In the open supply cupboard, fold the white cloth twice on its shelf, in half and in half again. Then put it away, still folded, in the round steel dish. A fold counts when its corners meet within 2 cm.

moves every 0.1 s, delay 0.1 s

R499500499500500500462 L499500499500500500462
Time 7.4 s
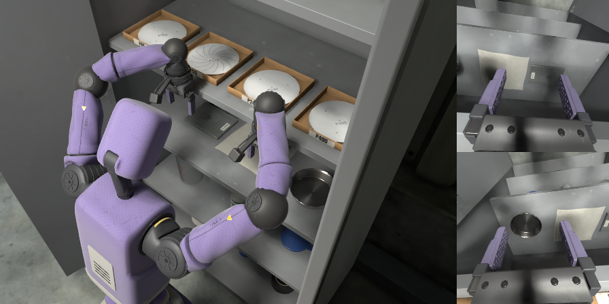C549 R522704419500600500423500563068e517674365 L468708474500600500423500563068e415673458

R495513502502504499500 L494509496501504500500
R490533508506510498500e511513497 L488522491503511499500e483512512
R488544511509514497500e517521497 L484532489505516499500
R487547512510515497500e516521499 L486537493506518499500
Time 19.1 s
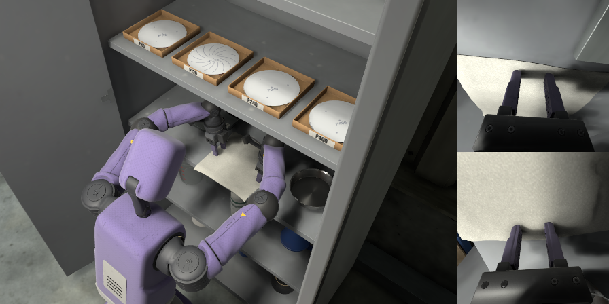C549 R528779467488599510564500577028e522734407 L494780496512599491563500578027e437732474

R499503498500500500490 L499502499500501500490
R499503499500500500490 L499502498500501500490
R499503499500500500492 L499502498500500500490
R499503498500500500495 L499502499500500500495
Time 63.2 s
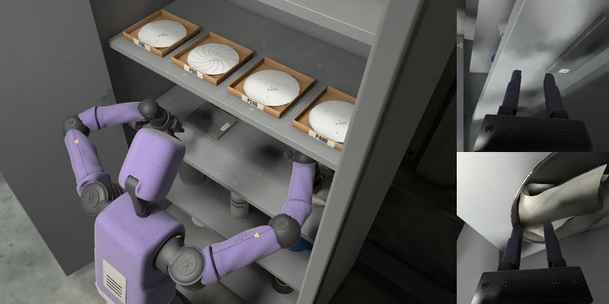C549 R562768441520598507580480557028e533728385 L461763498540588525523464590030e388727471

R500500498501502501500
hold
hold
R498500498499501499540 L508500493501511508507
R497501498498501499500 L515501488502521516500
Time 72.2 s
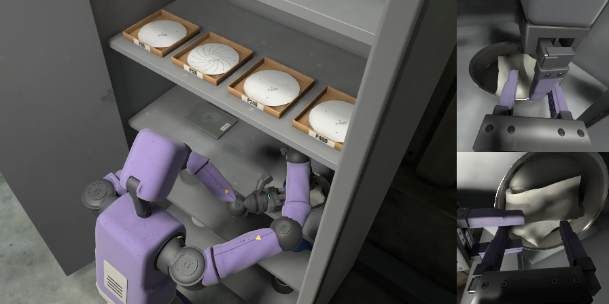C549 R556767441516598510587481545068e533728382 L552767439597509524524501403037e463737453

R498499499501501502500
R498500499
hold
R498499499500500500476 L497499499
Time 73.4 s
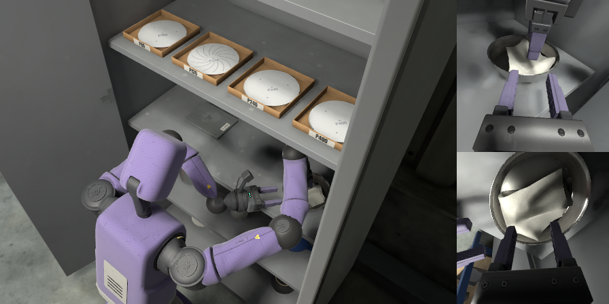C549 R556763443524597510595474520044e533726383 L537764439598509519519500402037e456732461

R498499502507526498500 L479489509500506500500e477490515
R498498501506526499500 L480488511500506500500e475488514
R498499500507526499500 L480488512500505499500
R499499500507526499500 L481488513500505499500
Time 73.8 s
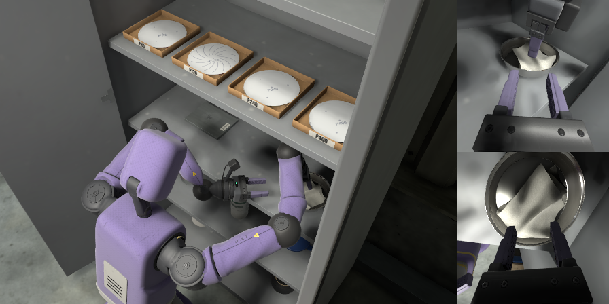C549 R555763444530595508594472479044e532726384 L528760443599509510510500401037e446727468

R500499500508526499500 L482487514500505499500
R499499500508526499500 L482487515500505499500
R499499500509526500500e498498505 L482487514500506499500
R499499500510525499500 L483487514500506498500
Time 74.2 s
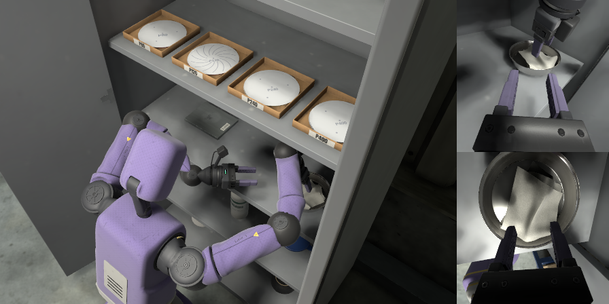C549 R556763444534594507577476440044e532726385 L521754450600507502502499400037e433725474

R500499500510525498500 L484487515500505498500
R500500500510523498500 L486488515500505498500
R499499499506514499500 L491492509
R499499499
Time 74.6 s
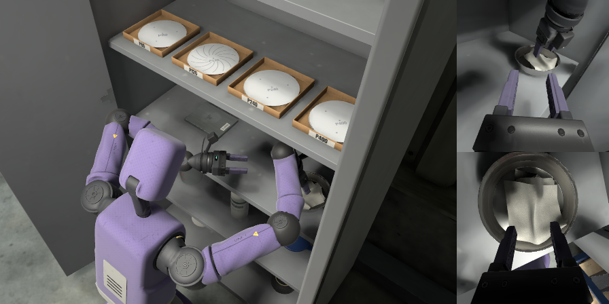C549 R556763445539592507550485415044e532725385 L515750456600505495495499400037e419726477

hold
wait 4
L499499498
hold
hold
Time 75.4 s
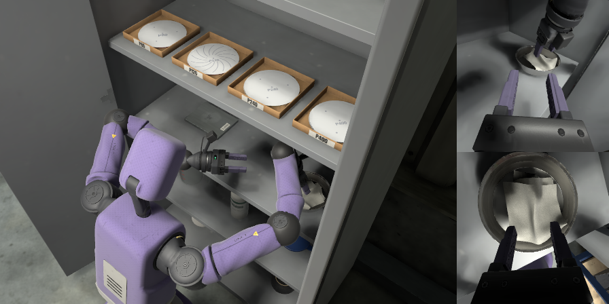C549 R556763445539592507549486414044e532725385 L514749456600505494494499400037e418726477

hold
R500500497496488501490
R501500496491476503500
R501500496490472504500
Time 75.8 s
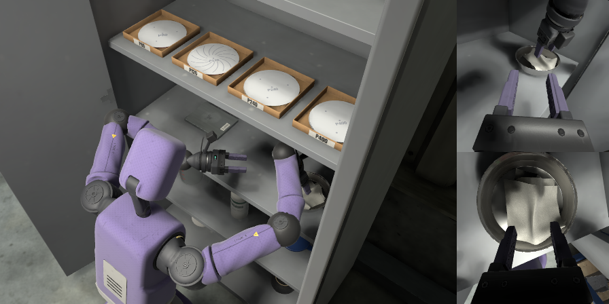C549 R557763444537593508560483422044e532726385 L514749456600505494494499400037e418726477

R500501496490472503500
R500501496491472503500
R500501496491472503500
R500502496490471502500
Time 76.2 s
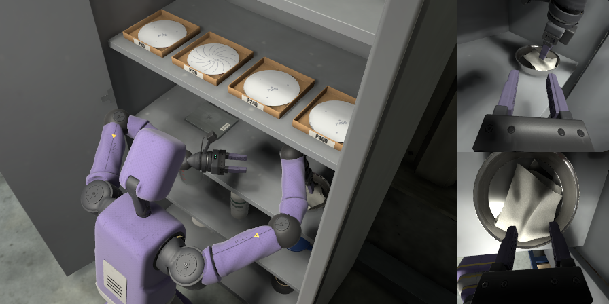C549 R557764443528596508588478458035e533726384 L514749456600505494494499400037e418726477

R500502497490471502500
R499501497490472502500
R499502497489472502500
R499503497489473504500
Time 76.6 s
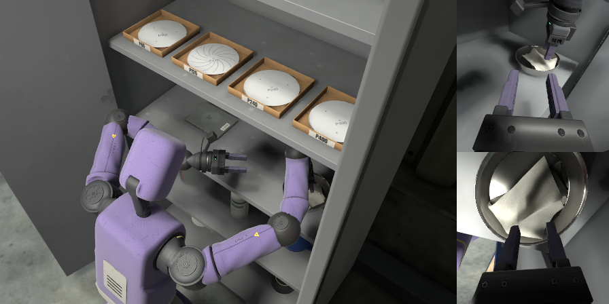C549 R558765442522597503597478503034e532727385 L514749456600505494495499400037e418726477

R498503497488473506500
R498504497486474507500
R498505497486477507500
R498508498491486507500
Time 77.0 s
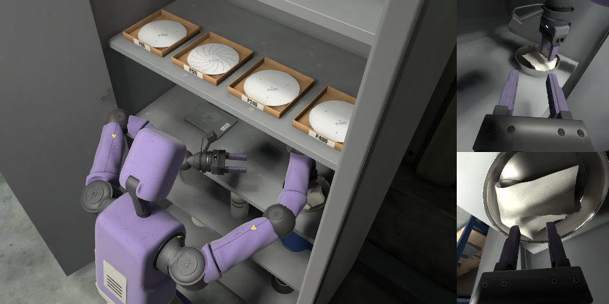C549 R558767441513599491589492544034e530728392 L514749456600505495495499400037e418726477

R498512498496496506500
R498513497498500504500
R498513497
R498511498
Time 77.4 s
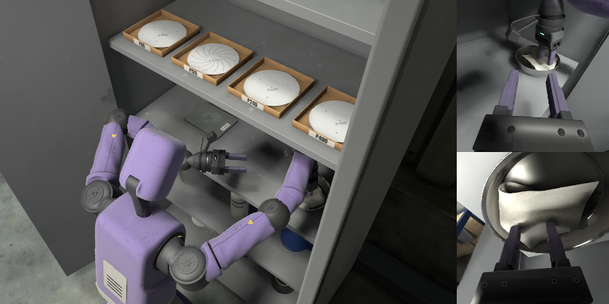C549 R558772441506599485586502552034e528731398 L514749456600505494495499400037e418726477

R498509498
R497506498
R498503498
hold
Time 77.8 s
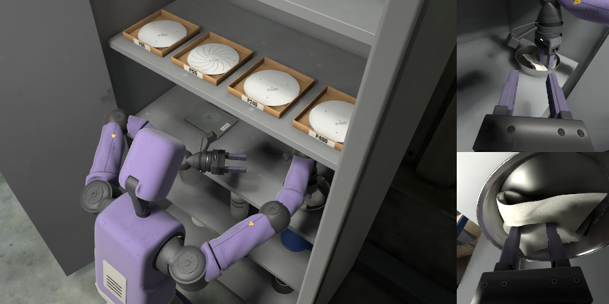C549 R558775441506599486586502552034e528732397 L514749456600505494494500400037e418726477

hold
R498502498500500501490
R498501498500500501490
R498501498500500500490
R498502498500500500490
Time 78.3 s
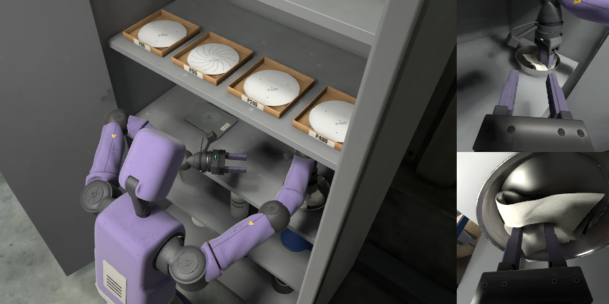C549 R558775441506599486586502552024e528732398 L514749456600505494494499400037e418726477

R498501498500500500490
R498501498499500500490
R499502497499500500492
R499501497500500499494
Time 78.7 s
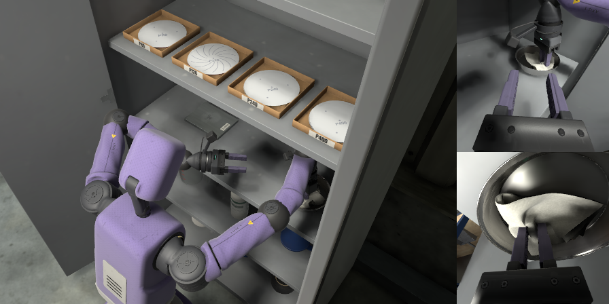C549 R558775441506599485586503552009e528732398 L514749456600505494494499400037e418726477

R498495498502500496500
R499487498503499493500
R501482499504498490500
R501482501505498487500
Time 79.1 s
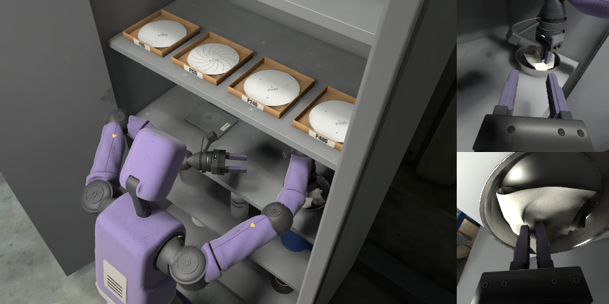C549 R558771441514598488585495553008e529731395 L515749456600505494494499400037e418726477

R502485503505498486500
R504488503505497487500
R502493502503498492500
hold
